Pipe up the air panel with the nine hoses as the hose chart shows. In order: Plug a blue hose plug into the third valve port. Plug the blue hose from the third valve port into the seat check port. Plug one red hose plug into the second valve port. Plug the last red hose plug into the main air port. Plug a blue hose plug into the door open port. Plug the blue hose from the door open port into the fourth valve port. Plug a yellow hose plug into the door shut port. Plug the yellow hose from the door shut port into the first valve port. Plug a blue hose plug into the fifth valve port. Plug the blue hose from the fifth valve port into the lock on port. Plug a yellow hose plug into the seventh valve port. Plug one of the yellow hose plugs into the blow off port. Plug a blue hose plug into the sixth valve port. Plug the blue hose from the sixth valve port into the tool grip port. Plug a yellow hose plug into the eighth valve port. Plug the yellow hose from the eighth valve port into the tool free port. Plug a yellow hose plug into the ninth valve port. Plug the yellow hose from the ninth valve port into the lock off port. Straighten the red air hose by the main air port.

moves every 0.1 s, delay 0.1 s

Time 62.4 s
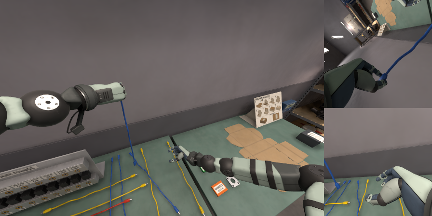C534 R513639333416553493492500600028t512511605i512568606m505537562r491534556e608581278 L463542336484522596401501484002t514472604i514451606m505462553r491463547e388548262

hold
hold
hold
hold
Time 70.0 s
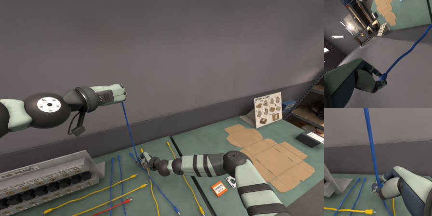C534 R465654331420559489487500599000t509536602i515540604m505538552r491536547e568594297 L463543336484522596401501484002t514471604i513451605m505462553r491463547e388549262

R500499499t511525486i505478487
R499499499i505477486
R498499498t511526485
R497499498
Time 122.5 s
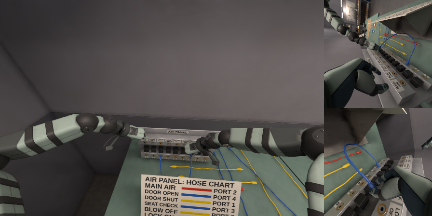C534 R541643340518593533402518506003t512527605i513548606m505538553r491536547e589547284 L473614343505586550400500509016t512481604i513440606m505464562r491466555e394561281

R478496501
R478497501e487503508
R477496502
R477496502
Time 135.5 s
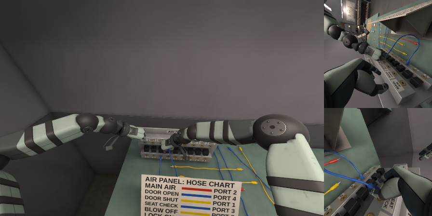C534 R511640343518593533402518506003t512527605i513548606m505538553r491536547e569547291 L473614343505587550400500509016t512481604i513440606m505464562r491466555e394561281

hold
hold
hold
hold
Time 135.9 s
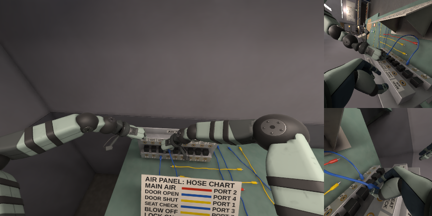C534 R511640343518593533402518506003t512527605i513548606m505538553r491536547e569547291 L473614343505586550400500509016t512481604i513440606m505464562r491466555e394561281

hold
hold
hold
hold
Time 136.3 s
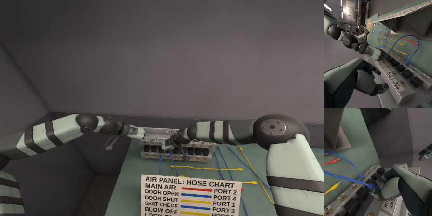C534 R511640343518593533402518506003t512527605i513548606m505538553r491536547e569547291 L473614343505586550400500509016t512481604i513440606m505464562r491466555e394561281

hold
hold
hold
hold
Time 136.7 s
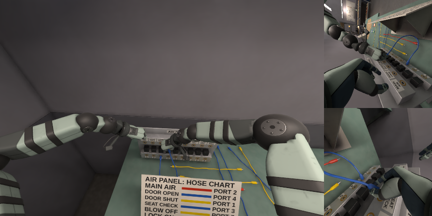C534 R511640343518593533402518506003t512527605i513548606m505538553r491536547e569547291 L473614343505586550400500509016t512481604i513440606m505464562r491466555e394561281

hold
hold
hold
hold
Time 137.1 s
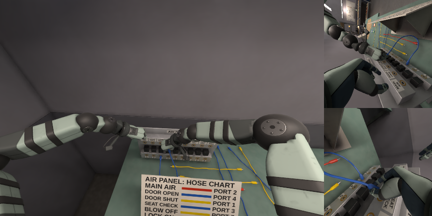C534 R511640343518593533402518506003t512527605i513548606m505538553r491536547e569547291 L473614343505586550400500509016t512481604i513440606m505464562r491466555e394561281

hold
hold
Rt500511497
hold
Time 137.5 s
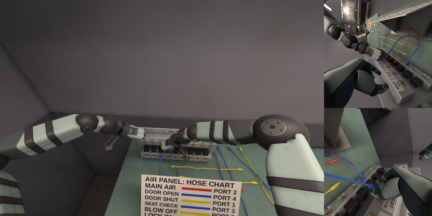C534 R511640343518593533402518506003t512527605i513548606m505538553r491536547e569547291 L473614343505587550400500509016t512481604i513440606m505464562r491466555e394561281

Rt501512496i503486495
R501499499500500501500t503518494i504481492
R501500499499501502500t504521492i504478490
R502500499498503502500
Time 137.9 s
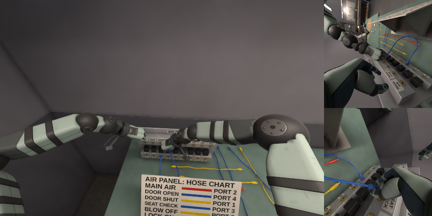C534 R511641343517593532402516506002t510527605i513547606m505538553r491536547e570548291 L473614343505586550400500509016t512481604i513440606m505464562r491466555e394561281

R502500499497504503500
R502500499496504504500
R501500499496504504500
R501499500496504504500
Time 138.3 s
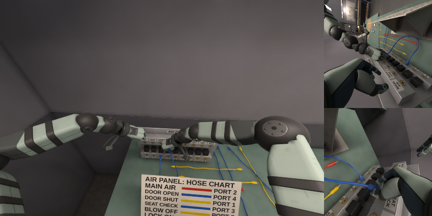C534 R511641343515595527401513510002t510527605i513547606m505538553r491536547e571549292 L473614343505586550400500509016t512481604i513440606m505464562r491466555e394561281

R501500500496504503500
R501500499497503503500
R501500498498502502500
hold
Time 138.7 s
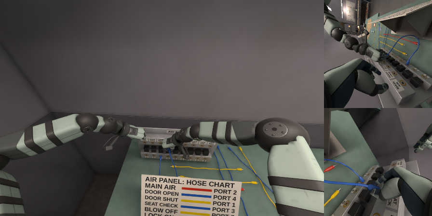C534 R511641343512597522402509515002t510527605i513547606m505538553r491536547e573551292 L473614343505587550400500509016t512481604i513440606m505464562r491466555e394561280

R501499499500501501500
Rt506521493
hold
hold
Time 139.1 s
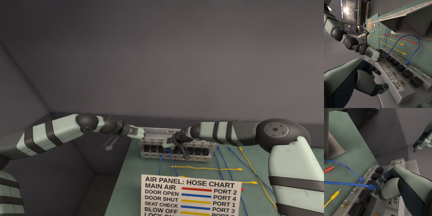C534 R511641343511597521402508516002t510527605i513547606m505538553r491536547e573551292 L473614343505586550400500509016t512481604i513440606m505464562r491466555e394561281

hold
hold
hold
hold
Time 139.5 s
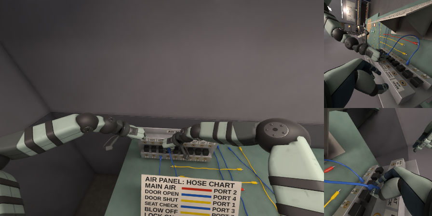C534 R511641343511597521402508516003t510527605i513547606m505538553r491536547e573551292 L473614343505586550400500509016t512481604i513440606m505464562r491466555e394561280

hold
hold
Rt506522492i504480491
hold
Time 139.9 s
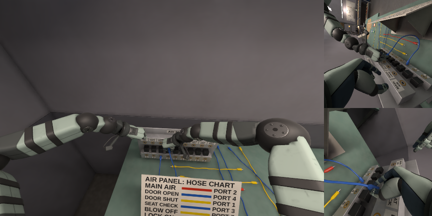C534 R511641343511597521402508516003t510527605i513547606m505538553r491536547e573551292 L473614343505587550400500509016t512481604i513440606m505464562r491466555e394561280

hold
hold
hold
R502503498
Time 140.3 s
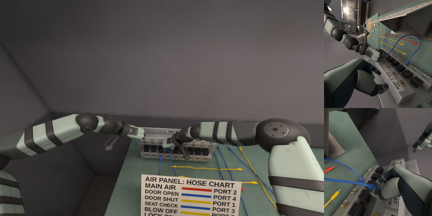C534 R511641343512597521402508516003t512527605i513547606m505538553r491536547e573551292 L473614343505587550400500509016t512481604i513440606m505464562r491466555e394561280

R504506498501499499500t504519493i503483493
R506511497503498499500t504517494i503485494e503509502
R507514497504498499500t504516495i502486495
R509518497504498498500t504514496
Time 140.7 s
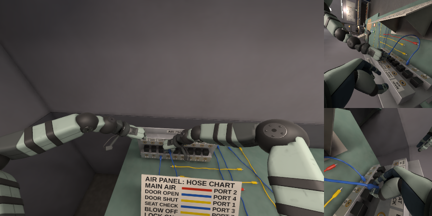C534 R513644343512596524401509514002t512527605i516548606m505538553r491536547e574552292 L473614343505587550400500509016t512481604i513440606m505464562r491466555e394561280

R510521497505498498500t504513496i500487495
R510524496506497498500i501487495
R510524496506497497500t503512496
R510523497505498497500i502488496
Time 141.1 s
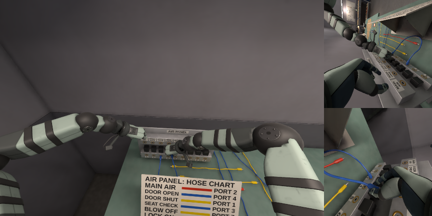C534 R517654342514594531401511511003t513527605i513548606m505538553r491536547e575556293 L473613343505586550400500509016t512481604i513440606m505464562r491466555e394561280

R509524498505498498500t501512496
R509524498505497498500e504520504
R509524498505497498500t501512497
R509524498505498498500i501488496
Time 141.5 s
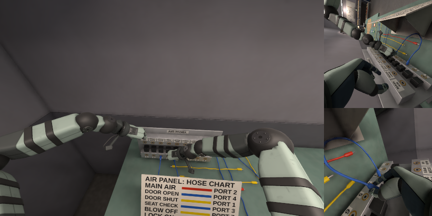C534 R521665342516590539401514508003t513527605i514548606m505538553r491536547e576565295 L473614343505586550400500509016t512481604i513440606m505464562r491466555e394561280

R509524498504498499500
R509524498504498499500
R509523498505498498500
R507520498504498498500
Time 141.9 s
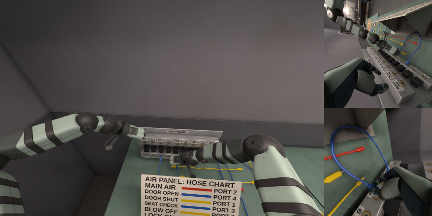C534 R524676342517587545402516506003t513527605i513548606m505538553r491536547e576572296 L473614343505587550400500509016t512481604i513440606m505464562r491466555e394561280

R506516499503499499500
R505513499503499499500
R503509499
R502504499
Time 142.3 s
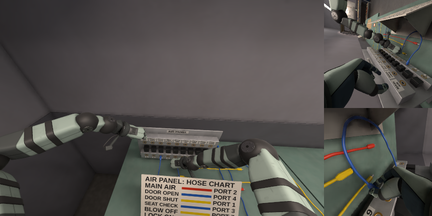C534 R526681342518585549402518505003t513527605i513548606m505538553r491536547e576576297 L473614343505587550400500509016t512481604i513440606m505464562r491466555e394561280

hold
Rt501511497
hold
hold
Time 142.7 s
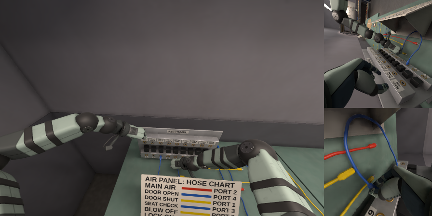C534 R526682342518585549402518505003t513527605i513548606m505538553r491536547e576577297 L473614343505586550400500509016t512481604i513440606m505464562r491466555e394561280

Rt500510497i502489496
Rt500509498i501491497r500499501
Rt500508498i501492497m500500501
Rt501507498i501493498m500500502r500499502
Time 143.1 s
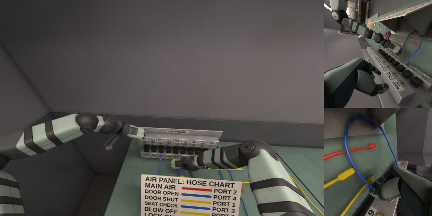C534 R526682342518585549402518505004t512526605i513548606m505538553r491536548e576577297 L473614343505586550400500509016t512481604i513440606m505464562r491466555e394561280

Ri501494498m500499503r500499502
Rt501506498m500499503r500499503
Ri501496499m500499503
Rr500500502
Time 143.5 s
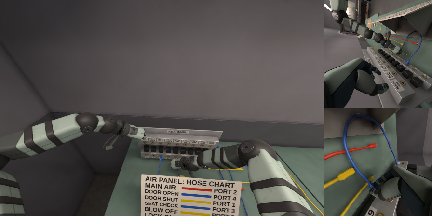C534 R526682342518585549402518505000t512528604i514546605m505537556r491535550e576577297 L473614343505587550400500509016t512481604i513440606m505464562r491466555e394561280

Rt501504499i501497499m500500502r500500502
Ri500497499
Rt501503500
Rm500500501
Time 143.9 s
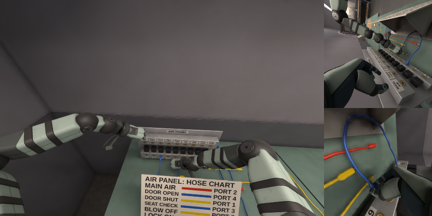C534 R526682342518585549402518505000t512529604i514546606m505536558r491535552e576577297 L473614343505586550400500509016t512481604i513440606m505464562r491466555e394561280

hold
hold
hold
hold
hold
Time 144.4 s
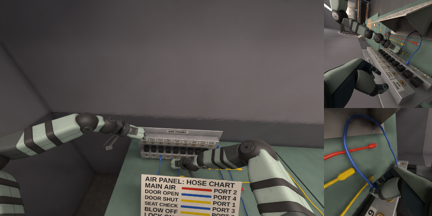C534 R526682342518585549402518505001t512528605i514546606m505536559r491535552e576577297 L473614343505587550400500509016t512481604i513440606m505464562r491466555e394561280

hold
hold
hold
hold
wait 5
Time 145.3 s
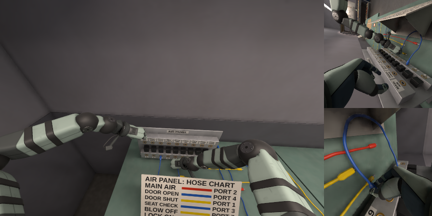C534 R526682342518585549402518505001t512528605i513546606m505536559r491535552e576577297 L473614343505587550400500509016t512481604i513440606m505464562r491466555e394561280

hold
hold
hold
hold
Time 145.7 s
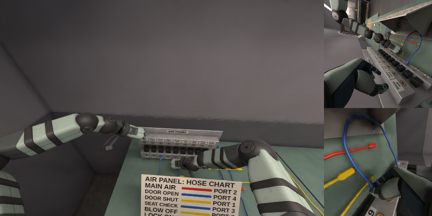C534 R526682342518585549402518505001t512528605i513546606m505536559r491535552e576577297 L473614343505587550400500509016t512481604i513440606m505464562r491466555e394561280

hold
hold
hold
Rt500506498i501495498m500500501r500500501
Rt500512496i502488496m500501500
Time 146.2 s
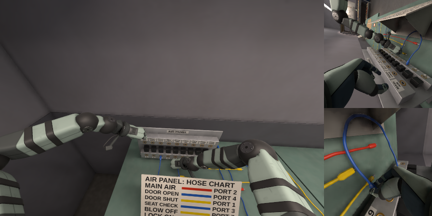C534 R526682342518585549402518505001t512528605i514546606m505536559r491535552e576577297 L473614343505587550400500509016t512481604i513440606m505464562r491466555e394561280

Rt502520492i504481492m500500498r500500498
Rt503523490i504478489
Rt504523490m500500497
Ri504477488r500500498
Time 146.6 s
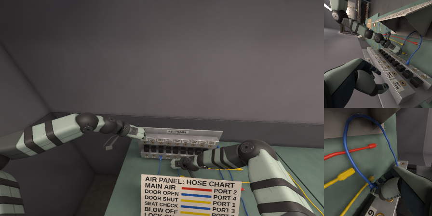C534 R526682342518585549402518505000t510530604i514545606m505537558r491535551e576577297 L473614343505586550400500509016t512481604i513440606m505464562r491466555e394561280

Ri504478489m500500497r500500498
Rt506522491
Rt508522491m500500498r500501498
hold
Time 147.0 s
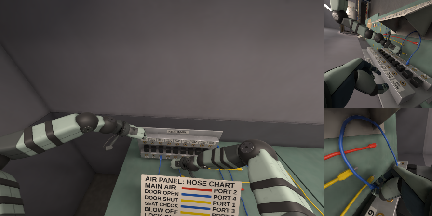C534 R526682342518585549402518505000t508531604i514545606m506537555r491535549e576577297 L473614343505587550400500509016t512481604i513440606m505464562r491466555e394561280

hold
R499496499t509522491m500501498r500501499 L501501499
R498492498 L501503499
R496487498499500501500 L501505498
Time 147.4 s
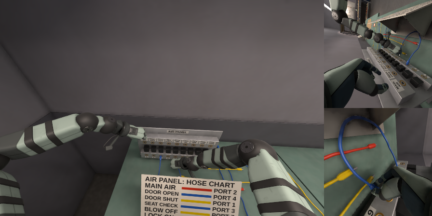C534 R526681342518585549402517505000t509531604i514545606m506537553r491536547e576577297 L473614343505587550400500509016t512481604i513440606m505464562r491466555e394561281

R496483499498501502500 L500507498
R494479499498501502500 L500509498
R493475499498502502500e503485498 L501510499
R492474498497502502500 L501511499
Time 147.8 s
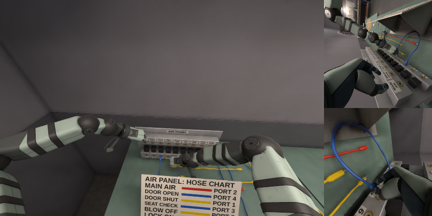C534 R523674342516587547401515506000t509531604i514545606m506538552r491536547e576572296 L473618343505587550400500509016t512481604i513440606m505464562r491466555e394562281

R493474499497502503500t510522490 L501511499
R492475499498501503500 L501512498
R492474499498501502500 L501511499
R492474499497501502500 L501511499
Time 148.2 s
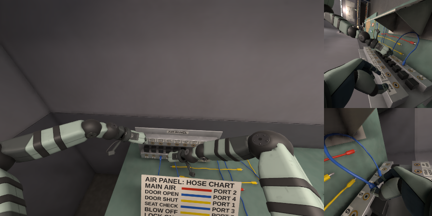C534 R520664342514589543401512508000t512530604i514545606m506538552r491536547e577565295 L473624343505587550400500509016t512481604i513440606m505464562r491466555e394564282

R491474500497502503500 L501511499
R491474500t503522491 L501511498
R491474500498501502500 L501511498
R491474500497501503500t499522491 L501511499
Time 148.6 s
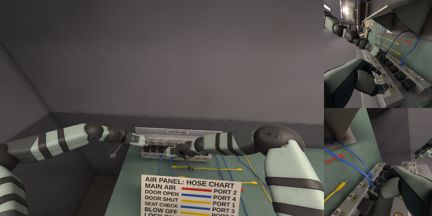C534 R516653342512591540401509510000t518531604i514545606m506538552r491536547e577558293 L474628343505587550400500509016t512481604i513440606m505464562r491466555e394566282

R491475500497502503500e500491496 L502511499
R492478501498502502500 L502509499
R495482501t498522491 L501507499
R496485500499501501500 L501505499
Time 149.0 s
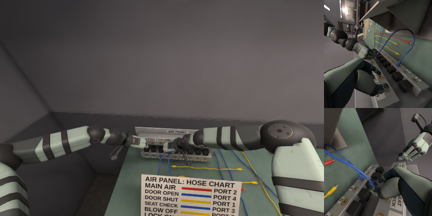C534 R512643342510593536401506512000t517530604i514546606m506538552r491536547e576552292 L474632343505587550400500509016t512481604i513440606m505464562r491466555e395568283

R497489499 L501505499
hold
R500498499500500501500
hold
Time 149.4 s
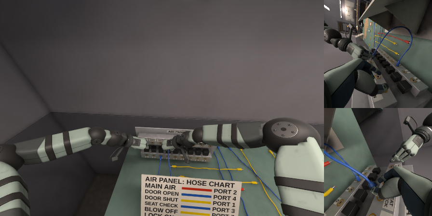C534 R511640343510593535401506512000t514530605i514546606m506538552r491536547e576549291 L474634343505587550400500509016t512481604i513440606m505464562r491466555e395568284

hold
hold
hold
hold
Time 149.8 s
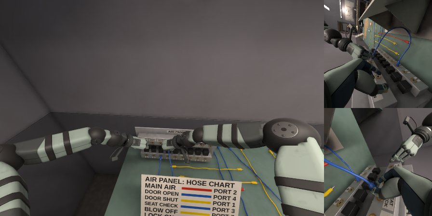C534 R511640343509593535401505512000t511530604i514545606m506538552r491536547e576550291 L474634343505587550400500509016t512481604i513440606m505464562r491466555e395568284

L501499498
hold
hold
hold
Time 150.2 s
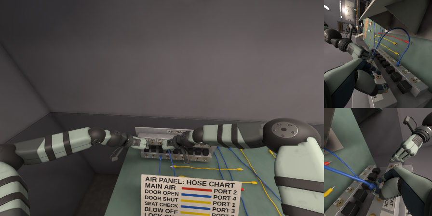C534 R511640343509593535401505512000t509530604i514545606m506538552r491536547e576550291 L474634343505586550400500509016t512481604i513440606m505464562r491466555e395568284

hold
Rt507522490
hold
hold
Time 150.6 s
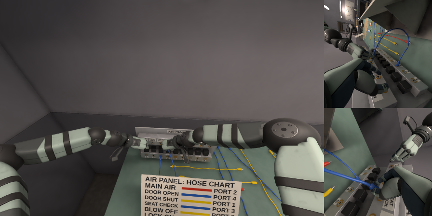C534 R511640343509593535401505512000t509531604i514545606m506538552r491536547e576550291 L474634343505586550400500509016t512481604i513440606m505464562r491466555e395568284

R501499499t508522491
R502499500501501500500
R502500501501503500500
R503500501502504500500
